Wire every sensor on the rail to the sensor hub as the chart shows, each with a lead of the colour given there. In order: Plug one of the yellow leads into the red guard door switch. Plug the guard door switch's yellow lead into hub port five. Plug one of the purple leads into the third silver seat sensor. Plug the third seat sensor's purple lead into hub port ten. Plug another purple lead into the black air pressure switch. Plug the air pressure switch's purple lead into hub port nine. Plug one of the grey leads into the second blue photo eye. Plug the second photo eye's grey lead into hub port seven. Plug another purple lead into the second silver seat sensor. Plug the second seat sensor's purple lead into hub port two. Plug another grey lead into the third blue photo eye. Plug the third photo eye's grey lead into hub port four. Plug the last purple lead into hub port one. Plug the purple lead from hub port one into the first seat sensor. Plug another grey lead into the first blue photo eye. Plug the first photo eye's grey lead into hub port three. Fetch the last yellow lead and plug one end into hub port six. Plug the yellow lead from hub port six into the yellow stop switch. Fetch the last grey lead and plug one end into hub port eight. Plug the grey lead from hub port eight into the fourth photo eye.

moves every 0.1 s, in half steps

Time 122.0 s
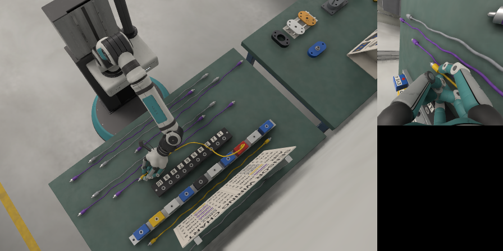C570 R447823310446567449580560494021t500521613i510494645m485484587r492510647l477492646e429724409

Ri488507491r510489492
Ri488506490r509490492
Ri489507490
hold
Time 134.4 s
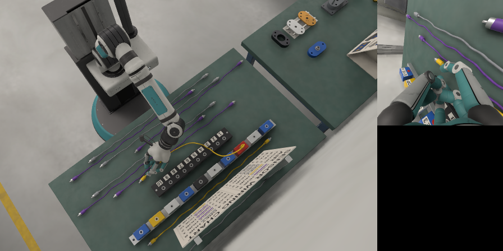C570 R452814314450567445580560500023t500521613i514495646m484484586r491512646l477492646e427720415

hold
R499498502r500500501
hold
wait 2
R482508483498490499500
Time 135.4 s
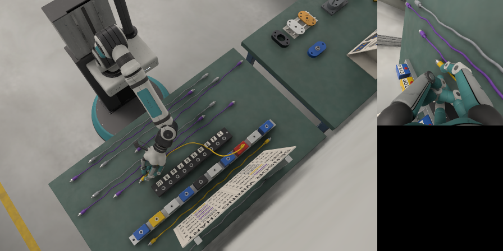C570 R448820309457567440579560510023t500521612i514495647m484484586r491512647l477492646e425720414

R497512501
R500506500
R502502497
R505502496
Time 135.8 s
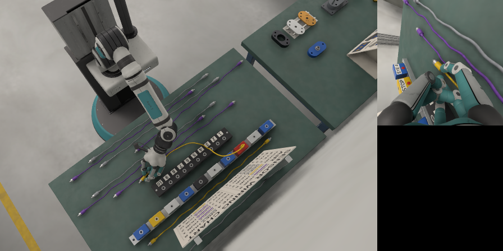C570 R448822308457567439579560510023t500521613i514495647m484484586r491512647l477492646e425721412

R504502498
R500504500
R498506499i500501500
R497504501
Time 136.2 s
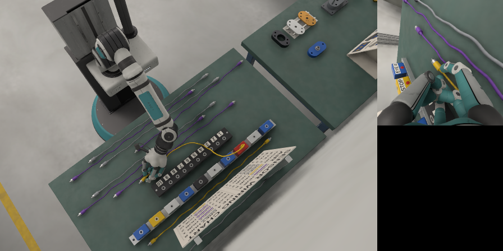C570 R449823308457567439579560510023t500521613i513495647m484484585r491511647l477492646e426721412

R497504501
Rr502502500
Ri502503501
Ri503504501r504504500
Ri504505502r504505501
Ri493506498r509495497
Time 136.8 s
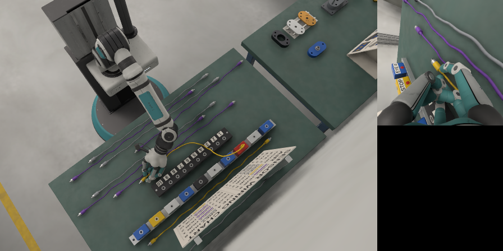C570 R449823308457567439579560510022t500521613i513495647m484484586r492511646l477492646e426722412

Ri487507491r510490491
Ri489506492r508491492
Ri493506494r505496495
hold
hold
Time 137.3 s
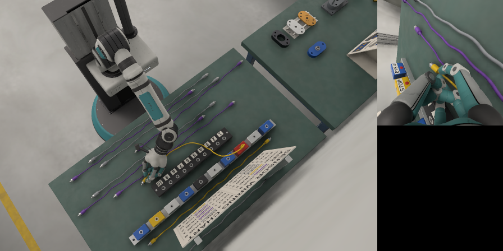C570 R449824308457567439579560510019t500521612i509496645m484484586r495508643l477492646e426722412

hold
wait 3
R503474502499502495500
R510446506498504487500
R521418512498510473500
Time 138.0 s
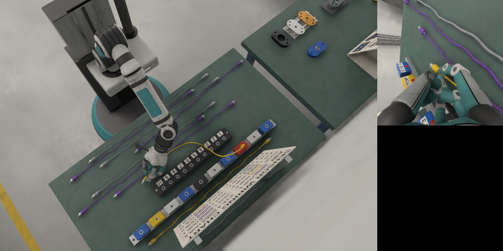C570 R450818308459568439582557509019t500521613i509497645m484484585r496508644l477492646e424719414

R528406519497518459500
R532410524499520451500
R537422527503520448500
R540434531507518449500
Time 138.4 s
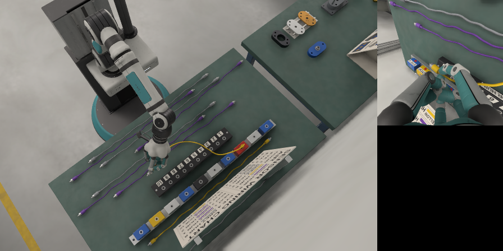C570 R460798314479580444598521494020t500521612i509497645m484484586r496508644l477492646e416713425

R541442534510518448500
R541448534513518447500
R542452535513516447500
R543456533515516448500
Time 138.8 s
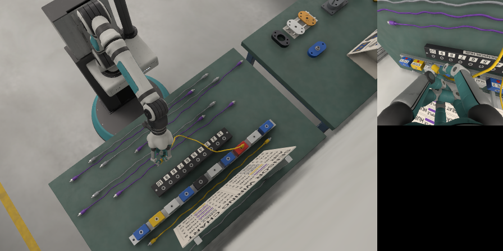C570 R470787322506588453597483481020t500521613i509497645m484483585r496508644l477492646e410710432

R546460532516516449500
R551462528517516448500
R555464526519516449500
R562470516521514450500
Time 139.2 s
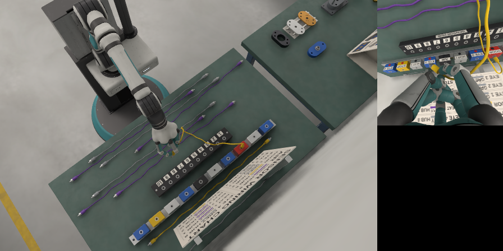C570 R483779328534586462581452466019t500521612i509497645m484484586r496508644l477492646e407708436

R571480505523514451500
R579500493526516453500
R578524483531516456500
R560560485536518463500
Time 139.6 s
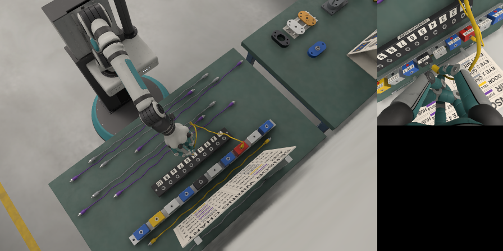C570 R501781327558577473557439445020t500521613i509497645m484483585r496508644l477492646e410710429

R538588488536520470500
R517592494530518481500
R504582498522512490500
R500560500512506496500
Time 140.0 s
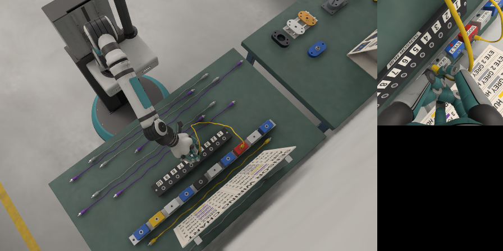C570 R505797326564575481543445428020t500521612i509497645m484484586r496509644l477492646e416715419

R497540501504502498500
R496520502
hold
R497500501
hold
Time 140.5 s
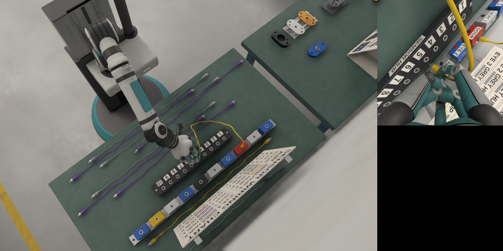C570 R505803326565574482542446427020t500522613i509497645m484483585r496509644l477492646e417716417

hold
hold
R496504500505500499500
R496508500512500496500
R496510500515500495500
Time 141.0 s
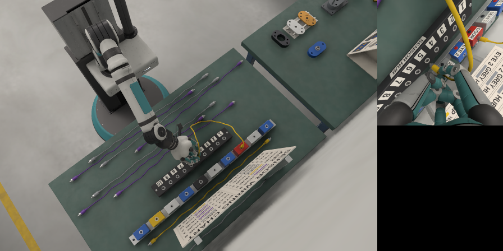C570 R505804326566574485541448425020t500522612i509497645m484484585r496509644l477492646e417716416

R494510499514500497500
R495506501508500498500
R496504502
R499502502
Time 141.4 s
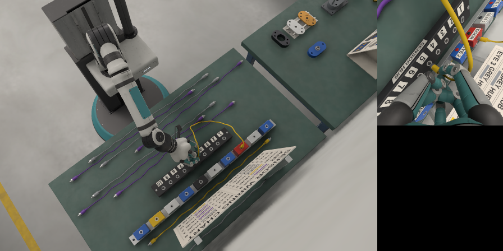C570 R504806326567574490540453422020t500522612i509497645m484483585r496509644l477492646e417718413

R497506501
R497508501
R496508500
R496510502
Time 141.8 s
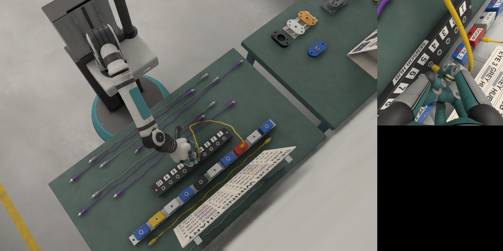C570 R504808326567574490540453422020t500522612i509498645m484483585r496509644l477492646e418718413

R495512504
R495512504
R495514501
R496516502
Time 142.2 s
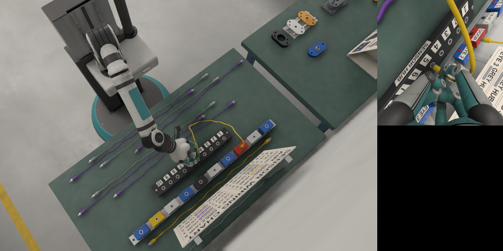C570 R503809326567573489540452422021t500522612i511499645m484483585r498511643l477492646e418718413

R496518502
R496520502
R496520502r502491495
R496522502
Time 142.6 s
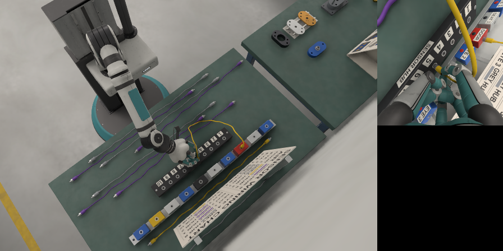C570 R503810326567573489540452422022t500522612i512501645m484483585r499513644l477492646e417718412

R498524503
R498518503i490501495r501489496
hold
hold
R501512503
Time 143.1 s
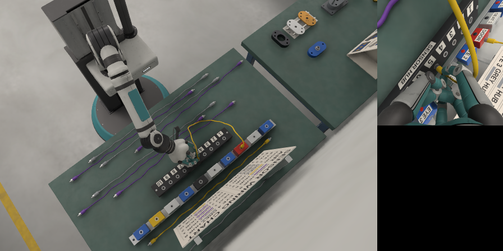C570 R502812326568573489540452422023t500522612i513502645m484483585r499514644l477492646e418718412

R506502501
R512492500
R510494499
R503498499
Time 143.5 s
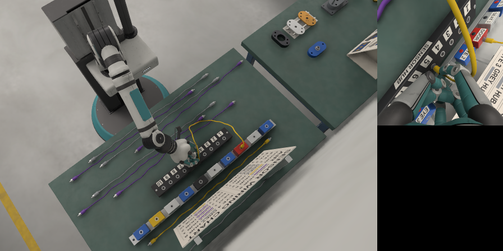C570 R504811326567574490540453422020t500522612i509497645m484483585r496509644l477492646e418719412

Ri494505496r505494496
hold
Ri506498500r496505500
hold
Ri506497500r495505500
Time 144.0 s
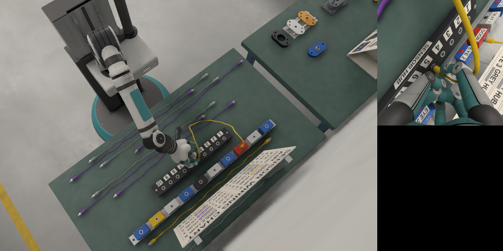C570 R504811326567574490540453422023t500522612i513496644m484483585r493512644l477492646e418719412

Ri505498501r496504501
Ri501499501r499500502
Ri499500502r501498502
Ri498501501r501497501
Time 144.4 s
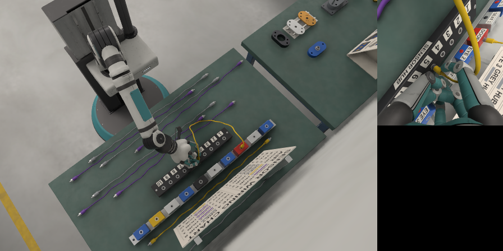C570 R504811326567574490540453422024t500522611i515495646m484483585r491514646l477492646e418719412

Ri498501501r501498501
hold
hold
R474486508r500499500
R447470515499498502500
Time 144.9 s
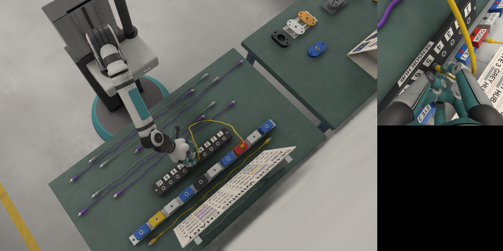C570 R501809327567574490541453422023t500522612i514496647m484483585r492512647l477492646e417718413

R420448517488492512500
R407438512478486524500
R402448493474480536500
R407468472473478545500
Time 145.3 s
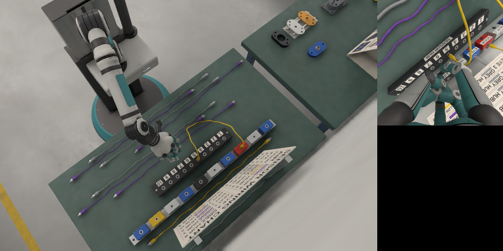C570 R480798327552584484559451436023t500522611i514496647m484483585r492512647l477492646e409712424

R418480462475476550500
R426486460476476551500
R432490462476478551500
R435492464478478552500
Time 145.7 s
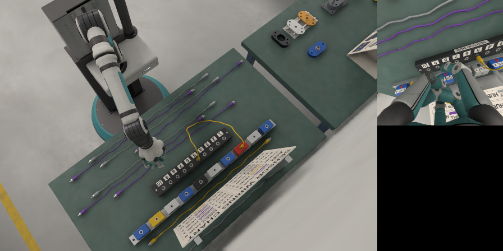C570 R466796319527593476581465453023t500522612i514496647m484483585r492512647l477492646e409712424

R439492466482480554500
R440494464482482554500
R441498462483482555500
R442504465485482556500
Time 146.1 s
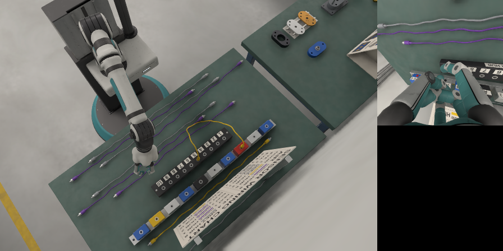C570 R450796310489593464596500471023t500522612i514496647m484483584r492512647l477492646e411713421

R440512464487482557500
R438522463488484558500
R440536464494486557500
R442548465498486555500
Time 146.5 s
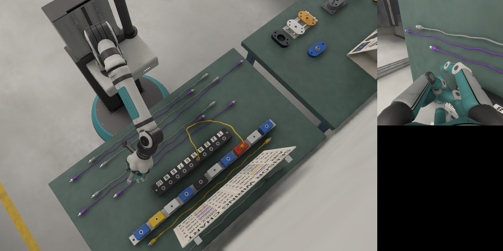C570 R436802302458579456591538482023t500522612i514496647m484483585r492512647l477492646e416717415

R447556468499488548500
R455558473501490540500
R467548480502494524500
R479534488500498512500
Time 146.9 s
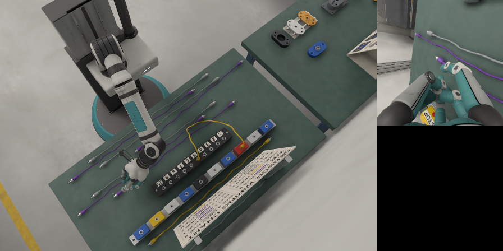C570 R427812296443568454580559488023t500522612i514496647m484483584r492512647l477492646e420723406

R489516496
R496506500
R497500501
hold
hold
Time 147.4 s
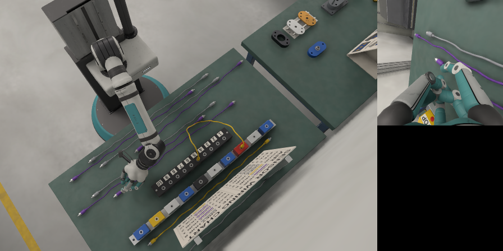C570 R426814296442567454579560488023t500522611i514496647m484483585r492512647l477492646e421724405

R487506490
R477518479
R477530479
R483536485
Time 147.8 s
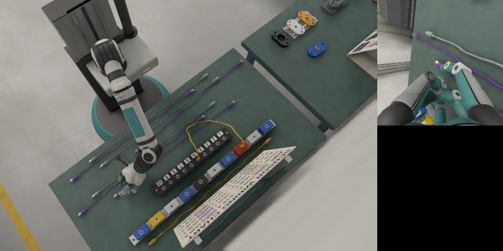C570 R423818292442567454579560488023t500522612i514496647m484483584r492512647l477492646e421726401

R491532492
R497524498
R497512501
R498504503503500499500
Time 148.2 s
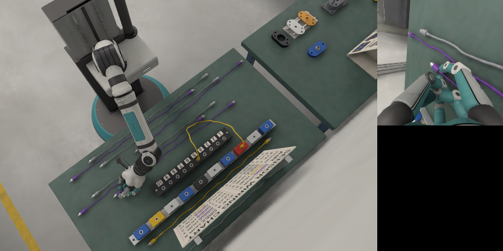C570 R422823291442567453579560487023t500522611i512494646m484483584r491510646l477492646e421728399

Ri502503501r501503501
R497502501500500500500i504504502r503505502
Ri506505502r504507502
Ri507506502r504508502
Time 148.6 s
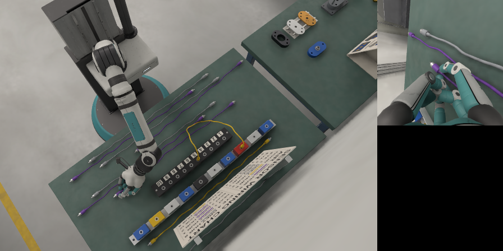C570 R422823291442567454579560488023t500522612i513495647m484483584r492510647l477492646e421728399

Ri493507498r509496497
Ri487507491r510490491
Ri488506492r509491492
Ri494505495r507495495
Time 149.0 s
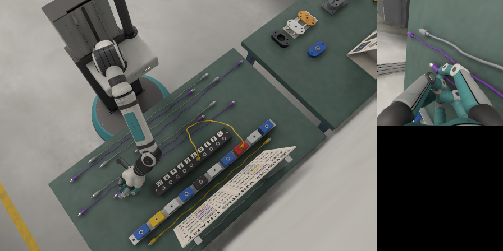C570 R422824291442567454579560488020t500522611i508496644m484483584r494507644l477492646e421728399

Ri495506496r507497496
Ri496506496
Rr507497497
hold
hold
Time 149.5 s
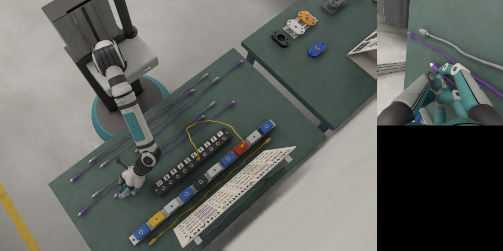C570 R422824291442567454579560488020t500522612i509497644m484483584r495507644l477492646e421728399

hold
R503474499497502493500
R510446499491506488500
R517424494484512476500
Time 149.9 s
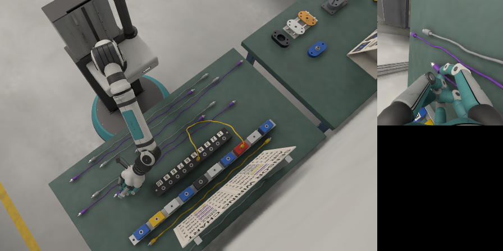C570 R423818291444568453581556484020t500522611i510498645m484483584r496508645l477492646e420726401

R526420492478518463500
R531424491477522456500
R535434488478524454500
R539446486479524453500
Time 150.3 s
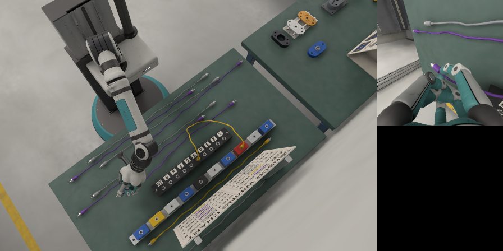C570 R430803289458575449590525464020t500522612i511498645m484483584r496509645l477492646e417721408

R541452485480524451500
R542458488484524453500
R543460486485524451500
R546466486488524451500
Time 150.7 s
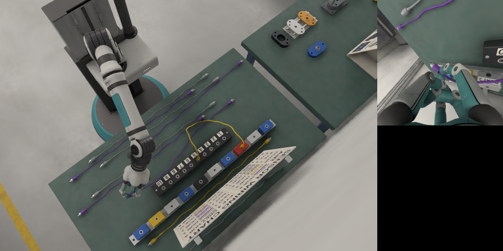C570 R440793285476580445583487446020t500522611i511498645m484483584r496509645l477492646e415719410

R546468486489524452500
R546470486490526450500
R544468485490526450500
R546468486493524449500
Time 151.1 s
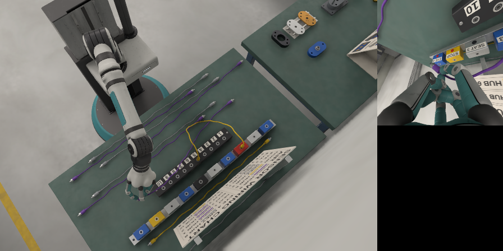C570 R450788282493581442564459435021t500522611i511498645m484483584r496509645l477492646e414718410

R547468484495524450500
R550468483498524450500
R552468482498524450500i493505495
R558470481500524449500i492505494
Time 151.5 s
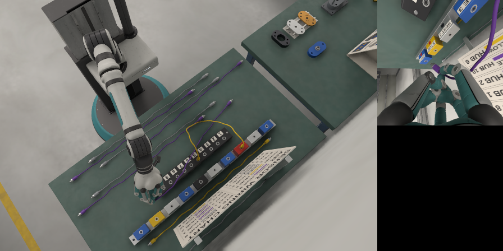C570 R464780277514577438526437427021t500522611i510498645m484483584r496509645l477492646e415719409

R563482480503524448500
R563514480508524451500
R554550483514522457500
R534570490514520469500
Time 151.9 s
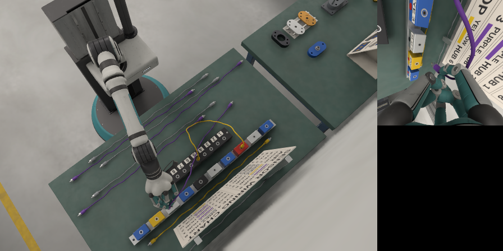C570 R476781273528574439492438422021t500522611i510498644m484483584r496509645l477492646e418724403

R514570497512514479500
R502556501509506489500
R496538502
R498518503
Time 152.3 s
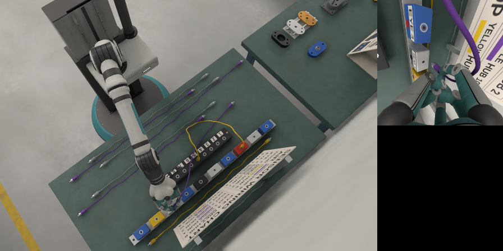C570 R480795272532575442478447418021t500522612i510498644m484483584r496509645l477492646e419726400

R499506502
hold
hold
hold
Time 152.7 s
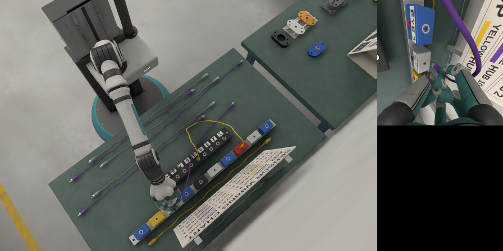C570 R480797272533575442478446418021t500522611i510498644m484483584r496509645l477492646e419727400

hold
R491500507502500501500
R487500511506500501500
R484500511508500502500
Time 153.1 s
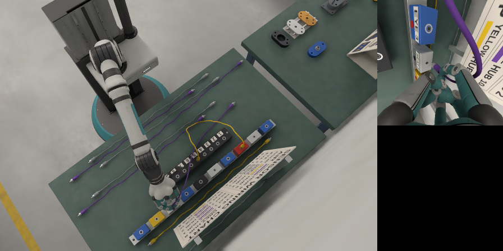C570 R479797273532576443478447418021t500522611i510498644m484483584r496509645l477492646e419726400

R487500511506500501500
R491502507504500500500
hold
R497502501
